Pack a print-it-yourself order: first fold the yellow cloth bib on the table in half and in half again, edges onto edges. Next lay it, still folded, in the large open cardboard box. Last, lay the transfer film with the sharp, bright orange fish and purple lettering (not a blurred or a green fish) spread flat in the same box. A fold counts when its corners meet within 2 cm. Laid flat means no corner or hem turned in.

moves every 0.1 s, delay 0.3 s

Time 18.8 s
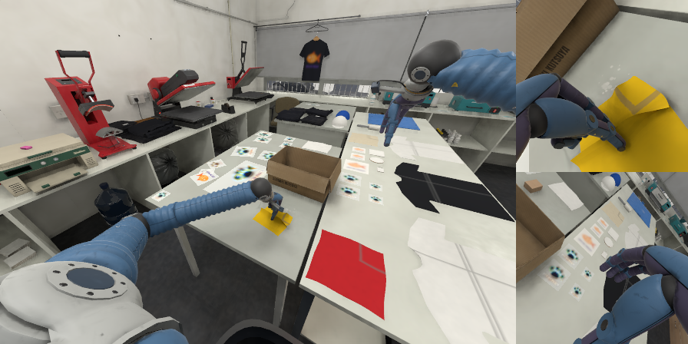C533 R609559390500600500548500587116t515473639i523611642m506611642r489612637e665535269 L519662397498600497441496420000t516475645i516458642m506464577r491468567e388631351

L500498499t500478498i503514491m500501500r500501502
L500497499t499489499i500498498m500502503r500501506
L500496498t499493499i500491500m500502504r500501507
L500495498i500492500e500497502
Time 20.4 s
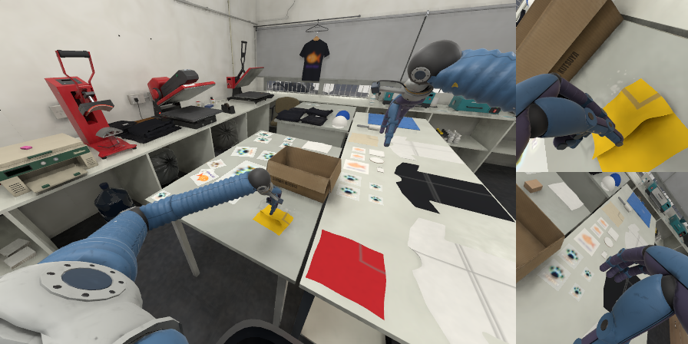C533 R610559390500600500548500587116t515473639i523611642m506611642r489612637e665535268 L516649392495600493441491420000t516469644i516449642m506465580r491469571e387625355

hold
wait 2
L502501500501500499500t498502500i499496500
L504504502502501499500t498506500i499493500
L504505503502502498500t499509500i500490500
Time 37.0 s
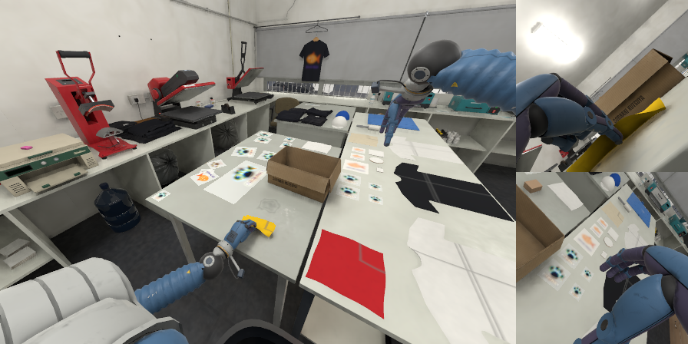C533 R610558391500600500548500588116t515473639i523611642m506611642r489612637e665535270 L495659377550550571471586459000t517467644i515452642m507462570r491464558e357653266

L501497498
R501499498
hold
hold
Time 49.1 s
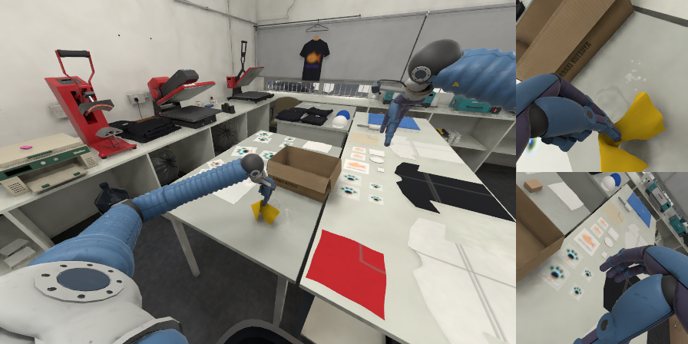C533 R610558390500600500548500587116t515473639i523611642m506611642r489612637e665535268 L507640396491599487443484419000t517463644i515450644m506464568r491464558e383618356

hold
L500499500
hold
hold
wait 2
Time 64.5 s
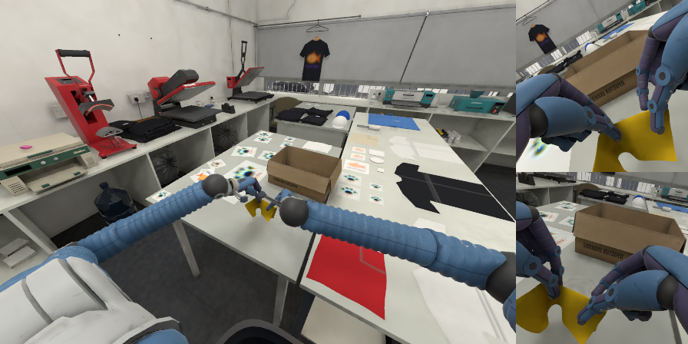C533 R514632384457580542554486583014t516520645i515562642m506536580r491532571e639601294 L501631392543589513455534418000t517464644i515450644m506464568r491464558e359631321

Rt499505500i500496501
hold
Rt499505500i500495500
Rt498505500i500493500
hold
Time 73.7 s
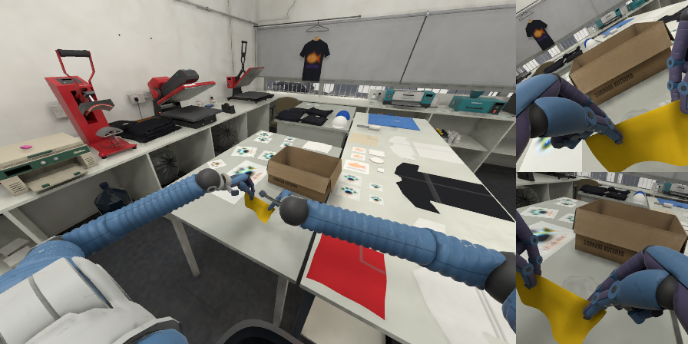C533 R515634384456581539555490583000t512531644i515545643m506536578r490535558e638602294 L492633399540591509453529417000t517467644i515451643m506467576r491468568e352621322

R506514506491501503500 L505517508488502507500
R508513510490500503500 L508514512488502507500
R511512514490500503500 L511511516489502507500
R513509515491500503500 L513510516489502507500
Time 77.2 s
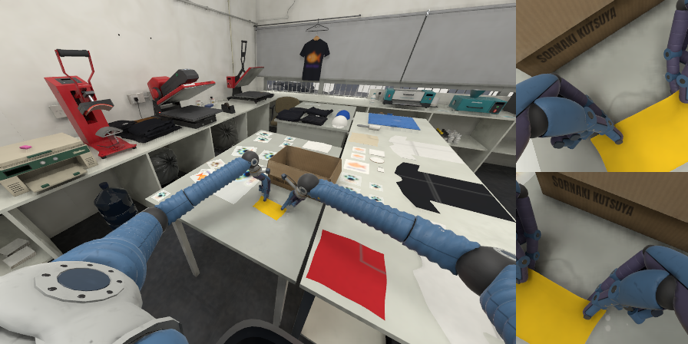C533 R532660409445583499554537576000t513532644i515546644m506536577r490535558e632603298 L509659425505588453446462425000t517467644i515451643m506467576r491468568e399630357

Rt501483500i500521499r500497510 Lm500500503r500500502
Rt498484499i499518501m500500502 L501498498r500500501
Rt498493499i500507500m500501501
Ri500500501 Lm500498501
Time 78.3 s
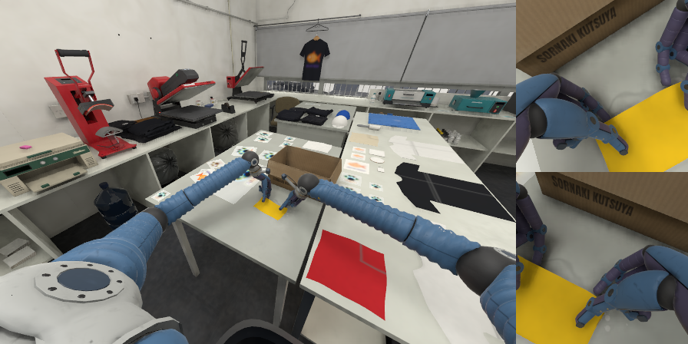C533 R533660409445583499554537576016t517518645i515567642m506533580r491531570e632603298 L509659425505588453446462425016t517481645i515434642m507467579r491469571e400630357

R505491505 L505491505t498503500
R505486503 L504488504501500500500
R509476494502499497500 L502484500505497500500
R514468485503497495500e515487493 L499481495508494500500
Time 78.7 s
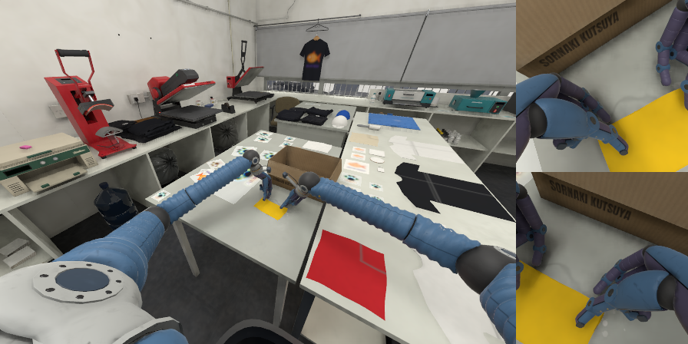C533 R534658411445583499554537576016t517518644i515567642m506533580r491531570e632601298 L511658427505588453446462425016t517481645i515434642m506467579r491469571e402630359

R520463477504496494500e522483488 L498482491510492500500
R525464472504495493500 L499485488510491500500
R530469469503495493500 L500489487509490502500
R534476468501496494500 L500493486508489503500
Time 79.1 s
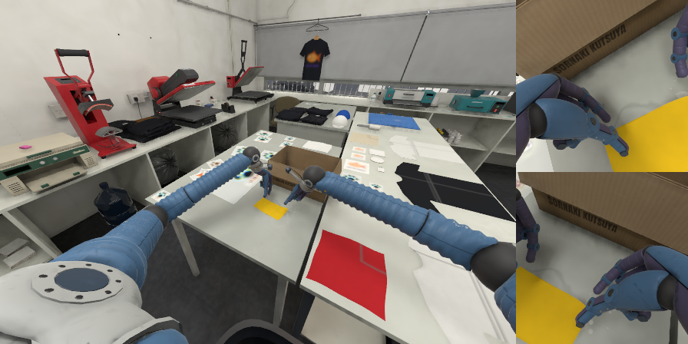C533 R540647406450586500554531579016t517518645i515567642m506533580r491531570e639595295 L511652426508592462452470418018t517482645i515434642m506467580r491469571e398628358

R536481467500496494500 L501496485508488503500
R536483466499496494500 L502498484507487504500
R536484466499496494500 L502499483506487504500
R537484466500497495500 L502500484506488504500
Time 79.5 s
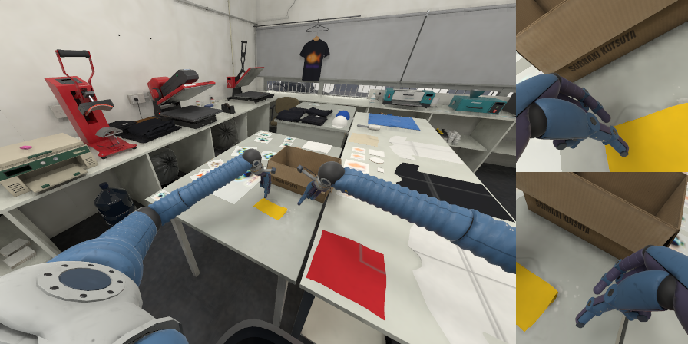C533 R554636393458591501551523583016t517518645i515567642m506533580r491531570e652587285 L511650422510597476467480408018t517483645i515434642m506467580r491469571e394629356

R537485466500497495500 L502502485505487505500
R537485466499496494500 L504503486504487505500
R537484466499496494500 L504504488504487505500
R537484466499496494500 L504504490504487504500
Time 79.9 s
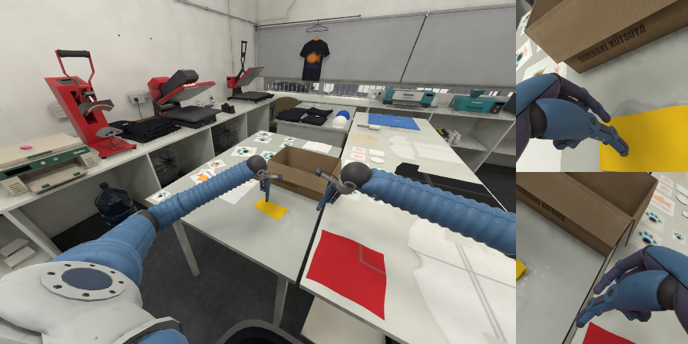C533 R570630379466594499549518585016t517518645i515567642m506533580r491531570e665581271 L511650417508599486487487402018t517483645i515434642m506467580r491469571e395631355

R537485465500497494500 L505505491503486504500
R537484465500497494500 L505505492503487504500
R537484466500497495500 L504504494502490504500
R537484466499496495500 L504502495501493503500
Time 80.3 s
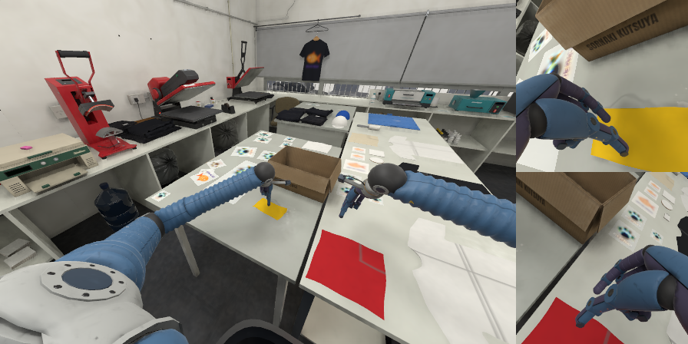C533 R586625365475597498546514588016t517518644i515567642m506533580r491531570e674574255 L513653413504600492507492401018t517483645i515434642m506467580r491469571e400635355

R537485466499496494500 L502500498501496502500
R535485467500497494500
R527488473500498495500
R519491481500498497500
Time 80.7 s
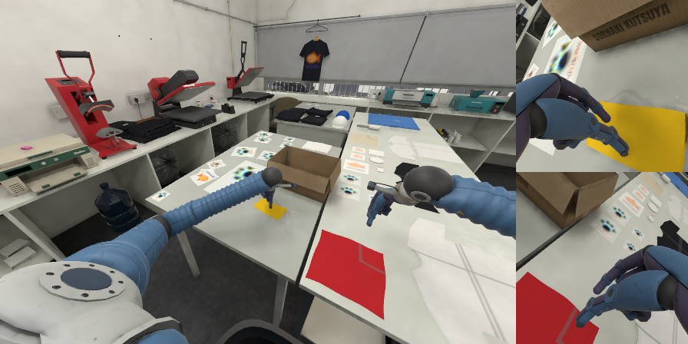C533 R602619351483599497542510590016t517518644i515567642m506533580r491531570e682569237 L514655412501600495519495402018t517483645i515434642m506467580r491469571e404637355

R509495491
hold
R499498500
hold
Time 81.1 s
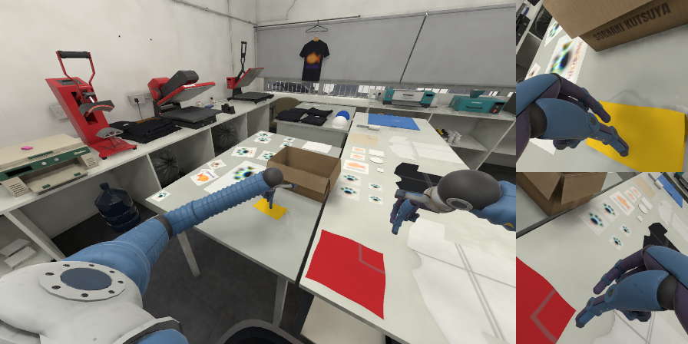C533 R612615343488599497540508591016t517518644i515567642m506533580r491531570e685567225 L514655412501600495519495402018t517483645i515434642m506467580r491469571e404637356

hold
hold
L498498498
R498498500
hold
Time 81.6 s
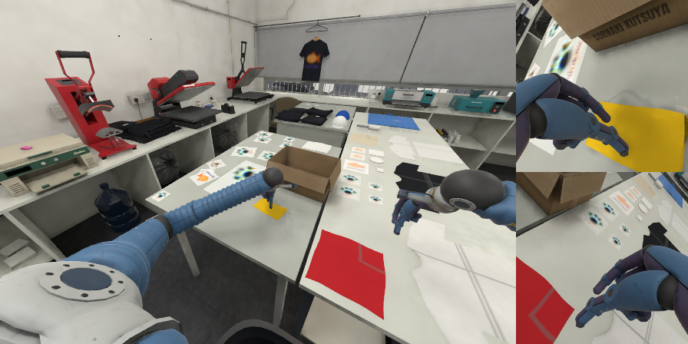C533 R612615343488599496540508591016t517518644i515567642m506533580r491531570e685567225 L514655412501600495519495402018t517483645i515434642m506467580r491469571e404637356

hold
hold
L502510501e501502500
L504520502
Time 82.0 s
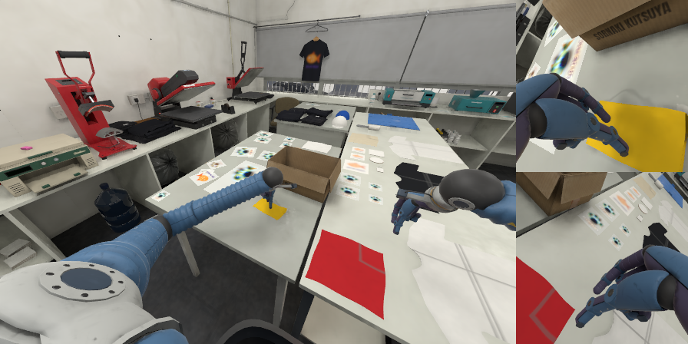C533 R611615343488599496540508591016t517518644i515567642m506533580r491531570e685567225 L513655412501600495519495402018t517483645i515434642m506467580r491469571e404637356

L503519501
L501510500
L499504499
R499499499 L498503498t498501500
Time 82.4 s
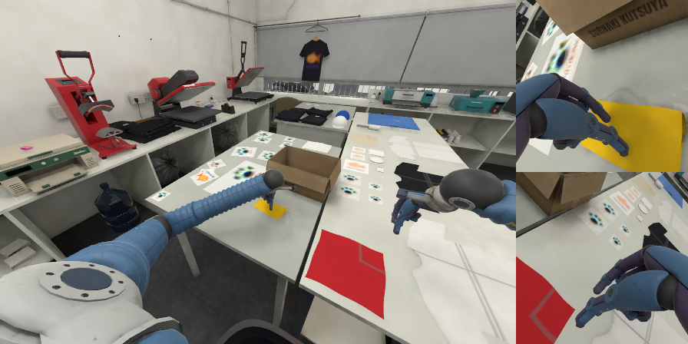C533 R611615343488599496540508591016t517518644i515567642m506533580r491531570e685566225 L514660412500600495519495402018t517483645i515434642m506467580r491469571e404639355

L493503495500504500500i500499501
L487503490500510500500t497502500
L479503486500515500500
L474503483499517500500i500498501
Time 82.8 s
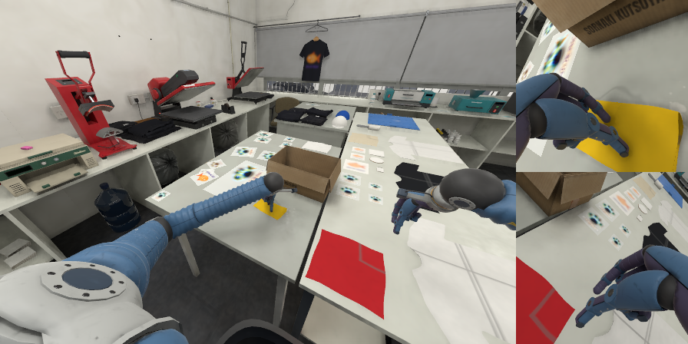C533 R611615343488599496540508591016t517518644i515567642m506533580r491531570e685567226 L514661413501600495518495402018t517483644i515434642m506467580r491469571e403639354

L471503482499519500500t496502500
L471503482499519500500e453475486
L471503483499519500500
L470503483499519500500t496503499i500499500
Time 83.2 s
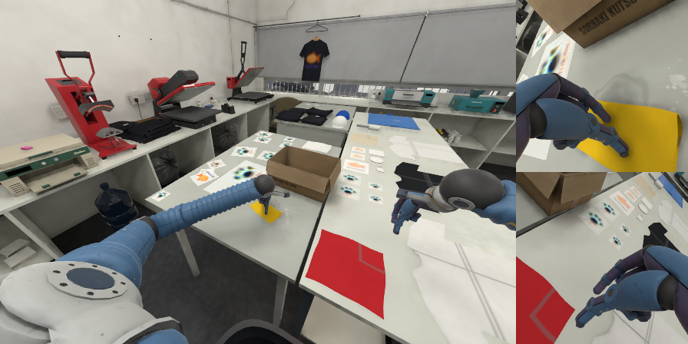C533 R611615343488599496540508591016t517518644i515567642m506533580r491531570e685567226 L506661407500600495497495400018t516483645i515433642m506467580r491469571e386632350

L469503484499520500500
L468503484499520500500
R500498499 L467502484499519500500
L466502485499519500500
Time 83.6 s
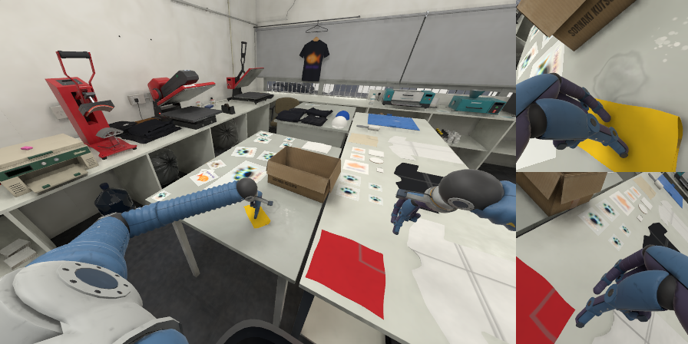C533 R611615344488599496540508591016t517518645i515567642m506533580r491531570e685567226 L495662401498600496469495405019t515484644i515433642m506467580r491469571e367619344

L465502486499519500500
L464502487499519500500i499500501
L463502487500519500500t496503499
L462503488499519500500
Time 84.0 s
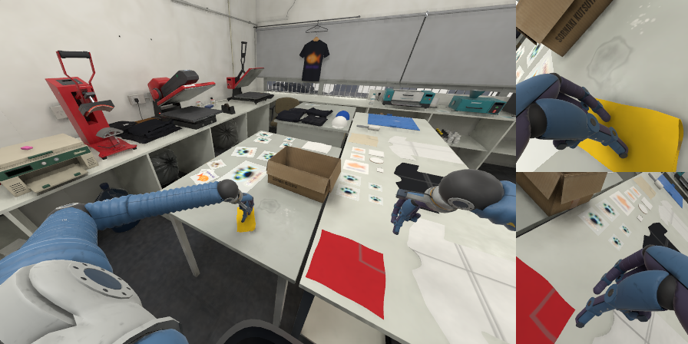C533 R611615344488599496540508591016t517518644i515567642m506533580r491531570e685567226 L482662395497600496443495418019t515484644i515433642m506467580r491469571e350598337

L460503488499520500500
L459503489499520500500
L458503489499519501500t497504500
L460503490499518501500
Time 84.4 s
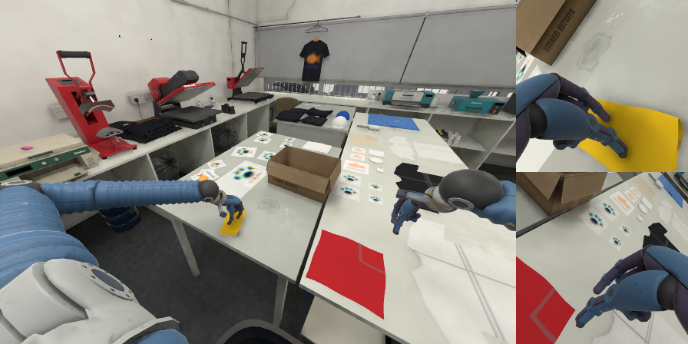C533 R612615344488599496540508591016t517518644i515567642m506533580r491531570e685567226 L467662390496600497423496437019t515483644i515433642m506467580r491469571e340570331

L468503492499514500500t497505500
L477503494499510500500t497504499i501501501
L487503497
L494503498500502501500t497504499
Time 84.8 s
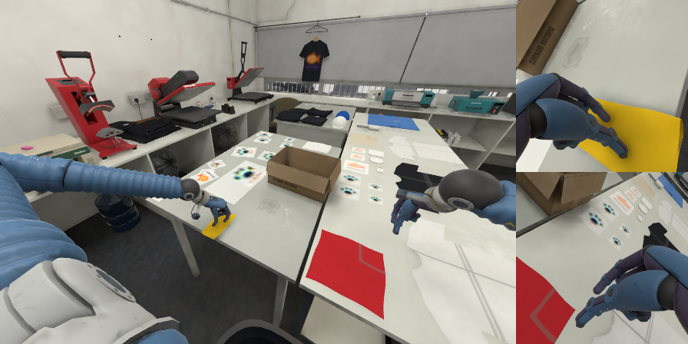C533 R612615344488599496540508591016t517518645i515567642m506533580r491531570e685567226 L451662387496600499408496460019t515484645i514433642m506467580r491469571e338545328

hold
hold
L497497497500494499500t498505499i500498500
L496492496502488497500t498509499i500494500e498486493
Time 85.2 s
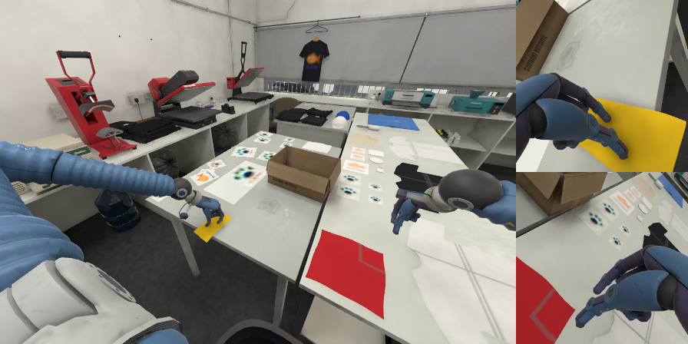C533 R612615344488599496540508591016t517518644i515567642m506533580r491531570e685567226 L447662386496600499406496466020t514485644i515434642m506467580r491469571e339542327

L496489494503486495500t498513498i500490500e497488489
L497488493504487494500t500509499
L497489492505487494500t500504500
L497491492505488495500t500501500
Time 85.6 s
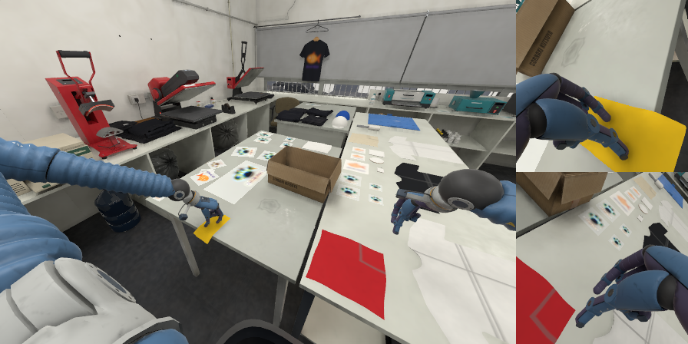C533 R612615344488599496540508591016t517518644i515567642m506533580r491531570e685567225 L446660385499600501410500456026t515489644i515429643m506467580r491469571e338536323

L497494493505489495500e489511482
L496495493505490495500e491511483
L496496492505491495500e490511482
L496496493505491495500e490513482
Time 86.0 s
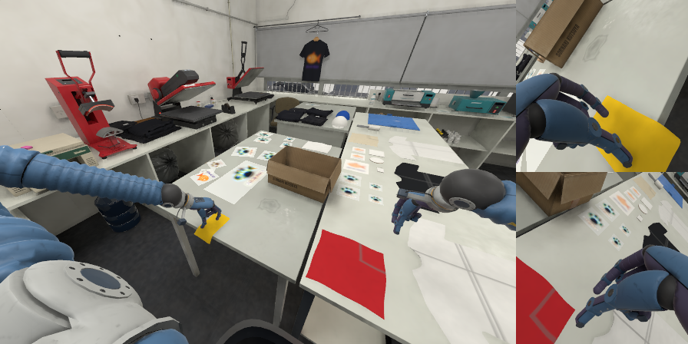C533 R612615344488599496540508591016t517518644i515567642m506533580r491531570e685567226 L444656383507599508420510441035t515495644i515423643m506466580r491469571e333537315

L496496491506491495500e490513481
L495497490507490494500e490513480
L494498489508489493500e491512481
L493498488509489493500e493512482
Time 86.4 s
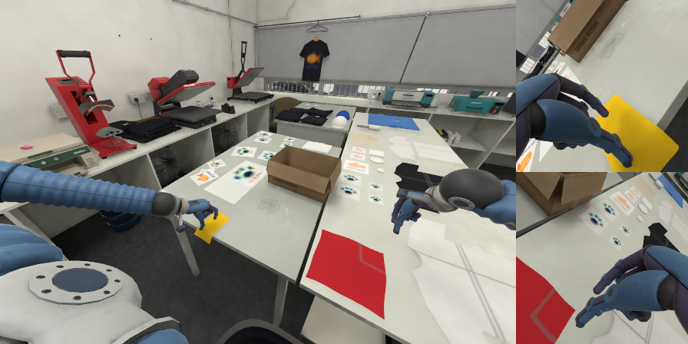C533 R612615344488599496540508591016t517518644i515567642m506533580r491531570e685567226 L443655381513598516430521431035t515495644i515423643m506466580r491469571e329542306

L493500486511489492500e493513483
L491502485513488490500e494512486
L491502483515490489500
L490505481517493489500
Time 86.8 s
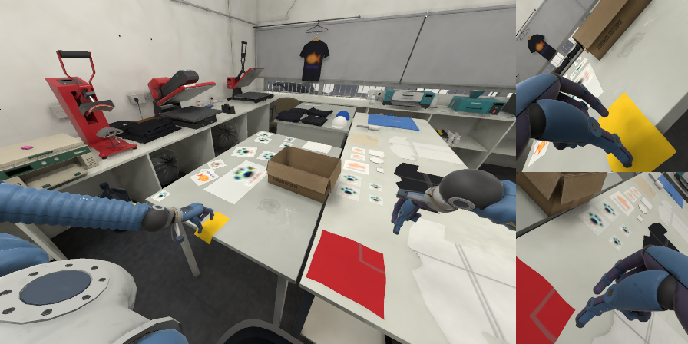C533 R612615344488599496540508591016t517518645i515567642m506533580r491531570e686567226 L441655377519593531445536425035t515495644i515423643m506466580r491469571e325547298

L489508480520495488500
L489512480522498488500e506516523
L490515483523501488500e514517545
L492518486523503487500e521524559
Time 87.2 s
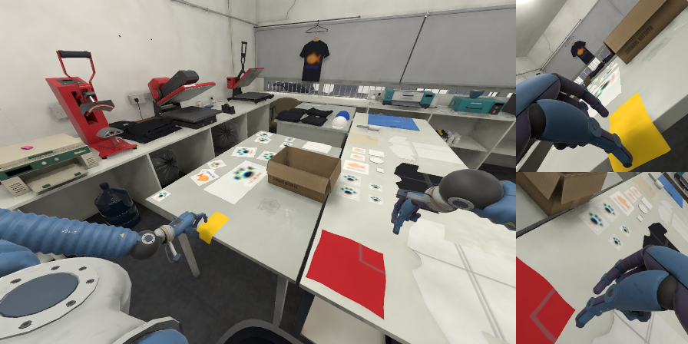C533 R612615344488599496540508591016t517518644i515567642m506533580r491531570e685567226 L437656371527580554463560430035t515495644i515423643m506466580r491469571e324552294

L494520490523505487500e526533564
L496523494523506487500
L498520497521506488500
L499516499516505491500e522536532
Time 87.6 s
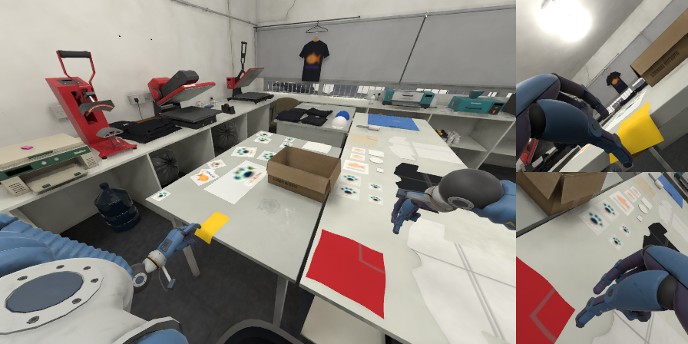C533 R612615344488599496540508591016t517518644i515567642m506533580r491531570e685567226 L433661366541551575476586455035t515495644i515423643m506466580r491469571e331561315

L500510500510503495500
R501498498500500500500
L501501500
hold
